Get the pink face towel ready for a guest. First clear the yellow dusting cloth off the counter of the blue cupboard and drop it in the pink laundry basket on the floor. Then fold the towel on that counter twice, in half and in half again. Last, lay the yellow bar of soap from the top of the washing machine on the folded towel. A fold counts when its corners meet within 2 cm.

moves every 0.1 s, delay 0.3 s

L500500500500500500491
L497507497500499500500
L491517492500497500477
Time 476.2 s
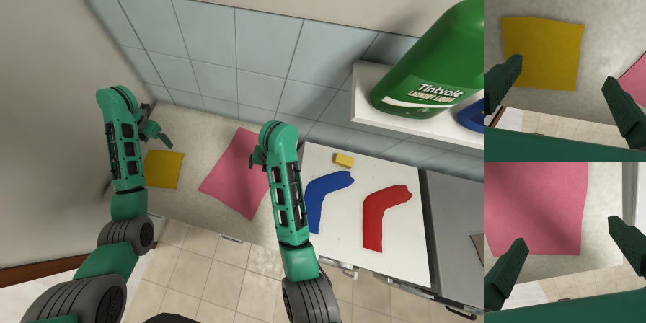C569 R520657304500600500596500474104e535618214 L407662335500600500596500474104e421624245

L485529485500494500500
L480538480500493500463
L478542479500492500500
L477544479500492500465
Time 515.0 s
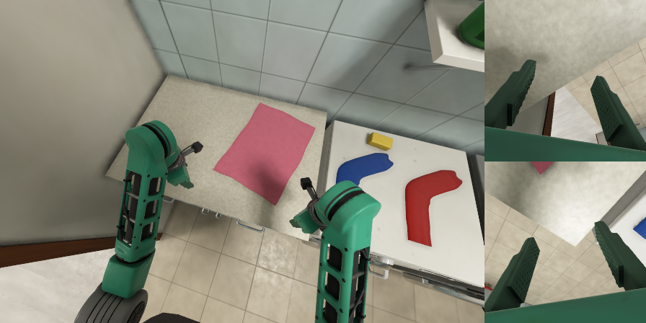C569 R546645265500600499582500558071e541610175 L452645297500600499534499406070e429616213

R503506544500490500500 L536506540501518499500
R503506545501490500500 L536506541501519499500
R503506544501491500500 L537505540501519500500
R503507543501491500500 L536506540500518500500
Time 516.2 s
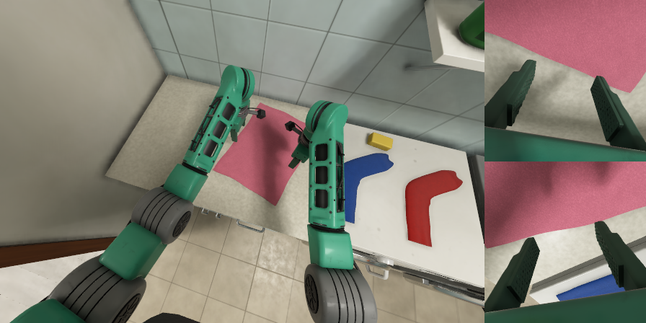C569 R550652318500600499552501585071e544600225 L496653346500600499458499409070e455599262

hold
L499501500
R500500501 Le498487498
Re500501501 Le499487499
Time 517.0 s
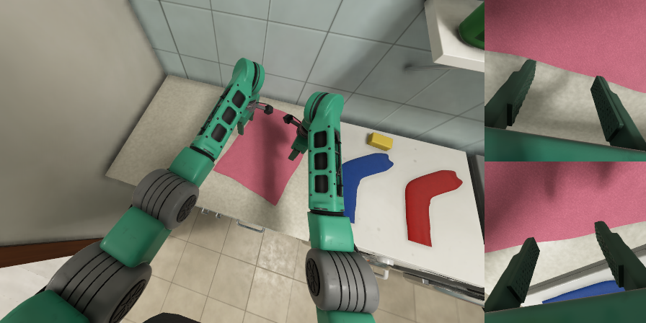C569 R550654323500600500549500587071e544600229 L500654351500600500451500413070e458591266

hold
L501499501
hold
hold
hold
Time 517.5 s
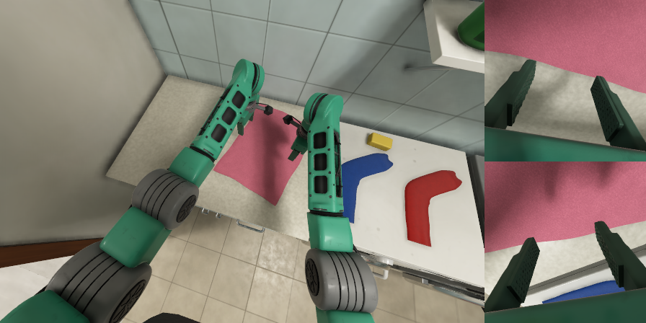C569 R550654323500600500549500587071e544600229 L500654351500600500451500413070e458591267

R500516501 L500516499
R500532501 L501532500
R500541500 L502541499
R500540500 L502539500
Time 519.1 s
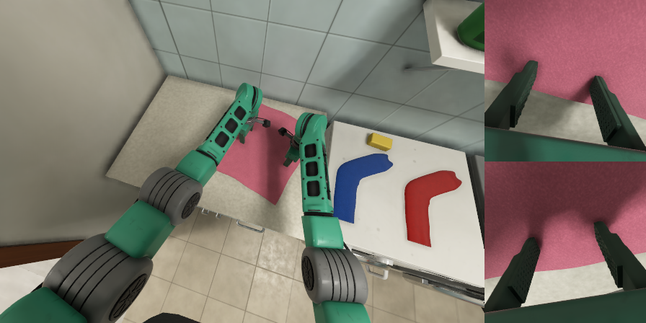C569 R550675324500600500549500587063e544605230 L502675351500600500451500413060e459594268

hold
hold
hold
hold
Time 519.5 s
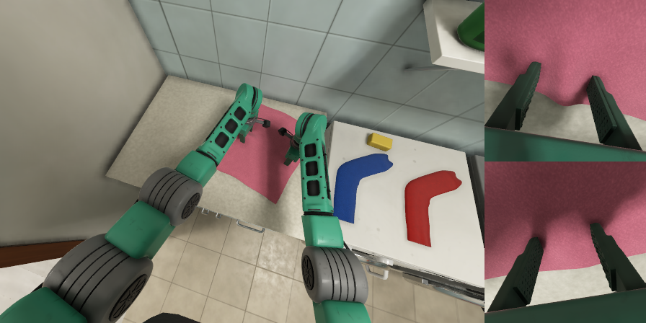C569 R550675324500600500549500587057e544605230 L502675351500600501451500413058e459594268

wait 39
R500504497500500500490 L499503498499500500490
L499504498499500500490
R500505497499500500490 L499504498500500500490
R500506498 L499505498
R500507497499500500490 L499505498500500500490
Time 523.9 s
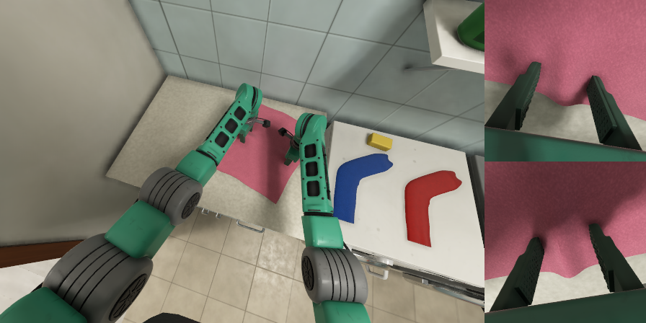C569 R550675324500600501549499587057e544606229 L502675351500600500451500413058e459594268

R500507497500500500490 L499505498499500500490
R499507497500500500490 L499506498499500500490
R499507497499500500490 L499507498500501500490
R500507497499500500490 L499508498
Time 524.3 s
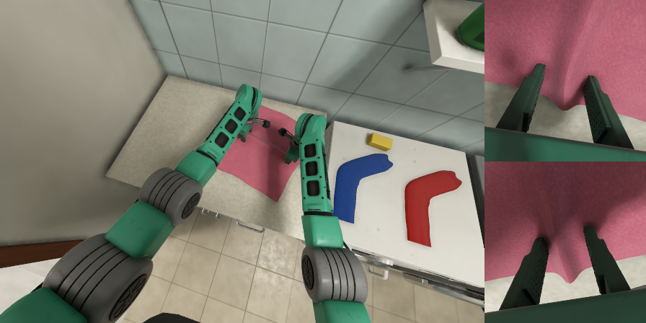C569 R550676324500600501549499587040e544606229 L502676351500600500451500413048e459594268

R500507496499500500490 L498508497500500500490
R499507496499500500490 L498508496499500501490
R499508496499500500490 L498509496499500501490
R500508497499500500492 L498508496499500500490
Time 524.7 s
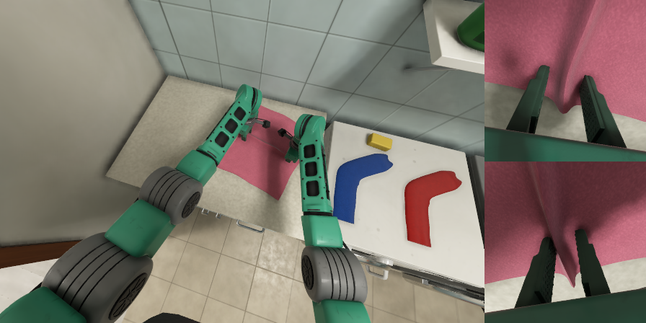C569 R550677324500600501549499587021e544606229 L502676352500600501451501413035e459594269

R500507496500500500494 L498508496500500500490
R500506496500500500495 L498507496500500500490
L499506496499500500492
L499505497499500500494
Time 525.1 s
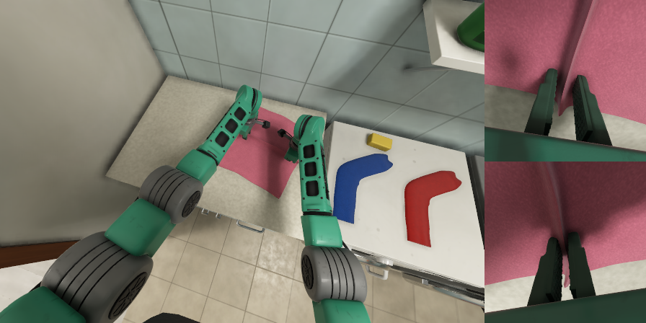C569 R550677324500600501549499587007e544606229 L502677352500600501451501413015e460594269

hold
hold
R500492497500499500490 L498491497500500500500
R499477497501499499500 L497476497501500499500
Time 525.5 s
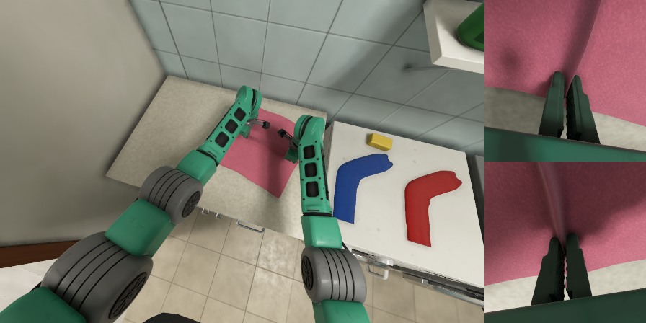C569 R550677324500600501549499587006e544606229 L502677352500600500451501413006e460593269

R498461499502500498500 L497461499503500499500
R497452501502500498500 L496452501503500499500
R496447502503500498500 L496446502504500498500
R495448501504500498500 L495447501504500497500
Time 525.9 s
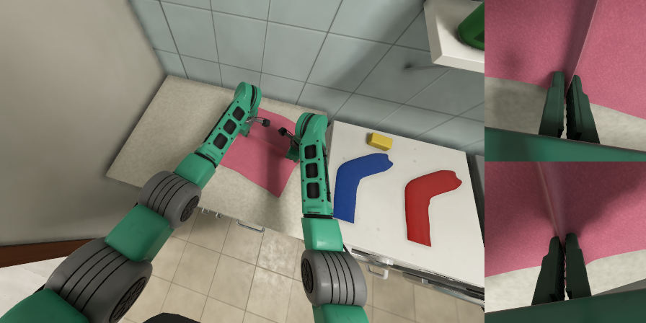C569 R549669324501600503549497587005e544606228 L501669351501600502451503413006e458597266

R493448500505500497500 L492448500505500497500
R491449500506501496500 L490449501506500497500
R488450501508501495500 L488449502508500496500
R486452501509500494500 L486451501509500495500
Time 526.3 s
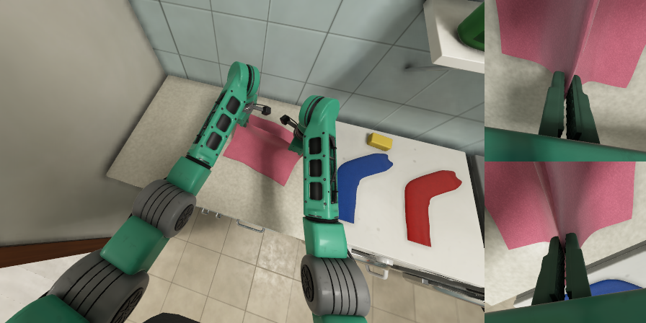C569 R547647324504600509549490587005e542602226 L499647351505599509451510413006e455598261

R487460500508500495500 L487459500508501495500
R490470500507500496500 L490469501506501496500
R495483501 L495483501504500498500
R499494500 L498494501
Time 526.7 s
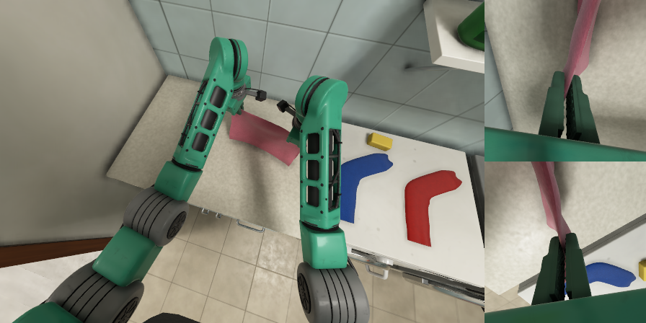C569 R542627324512597521548476585005e539600223 L494627352512597521452524416006e450599257

hold
hold
R500500501
hold
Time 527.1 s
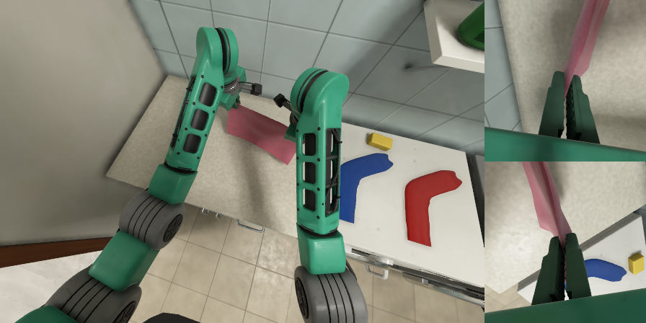C569 R540623324513596524547473584005e538600222 L492623352513596524453528416006e449599257

L500500500
L500501500
hold
hold
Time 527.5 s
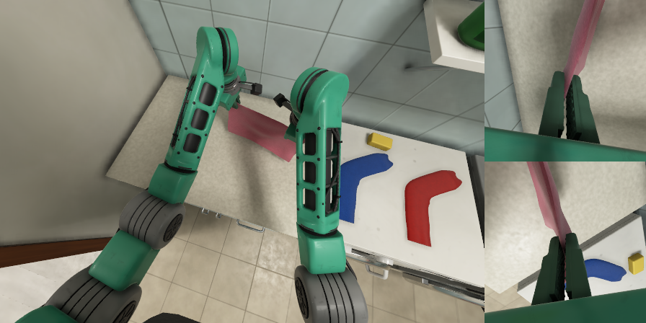C569 R540623324513596524547473584005e538599222 L492623352513596524453528416006e449599257

hold
hold
hold
R495510492503500498500 L495510492503500498500
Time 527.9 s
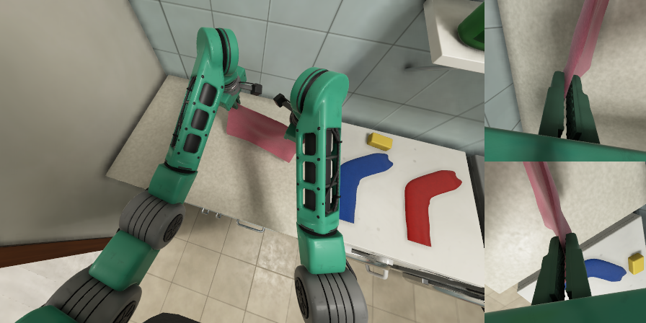C569 R540623324513596524547473584005e538599222 L492623352513596524453528416006e449599257

R490521483506500496500 L490521483506500496500
R486531474508500495500 L485532474507500496500e480533459
R486532473508500495500 L485532473508500496500
R486531474508500496500 L485531475508500496500
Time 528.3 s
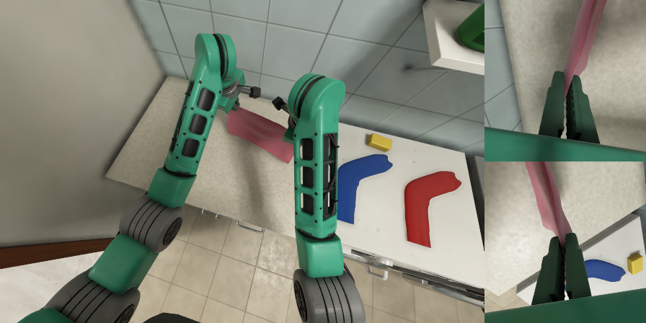C568 R538627321516595528547468583005e537604217 L490627349516595528453532418006e447605251

R485531474507500496500 L485531474507500496490
R484531473505500497500 L484531473505500497500
R484532472504500497500 L484532472504500497500
R484531472504500497500 L484532472504500497500
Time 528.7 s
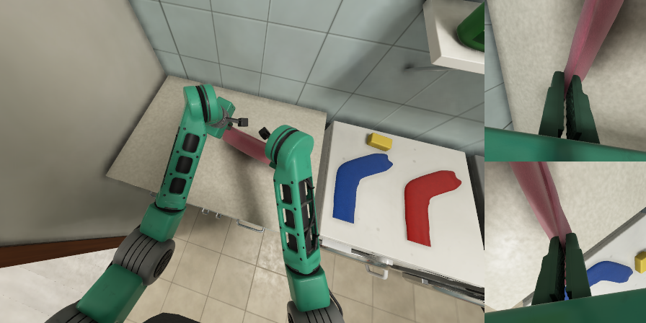C569 R532640310521590538544456578005e537617199 L484640338521590538455543422006e438618232

R484531471504500498500 L483532472504500498500
R484532471504500498500 L483531472504500498500
R484531471504500498500 L484531471503500498500
R484529471503500498500 L483529471503500498500
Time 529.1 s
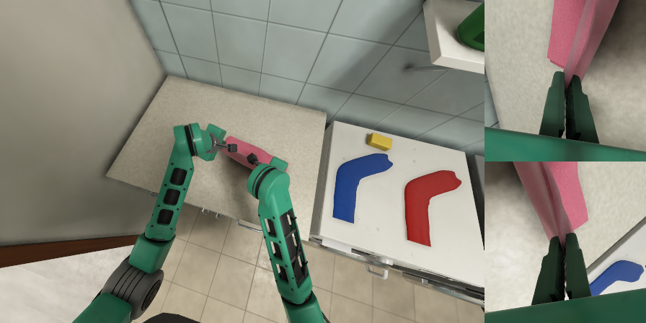C569 R526653298524587543543451576005e538623184 L477653326524587543457549424005e430625214

R484526472502500498500 L483526472503500498500
R483521472502500499500 L483521472
R484516472 L484516472
R485513473e511491485 L485513473501500500500e492505468
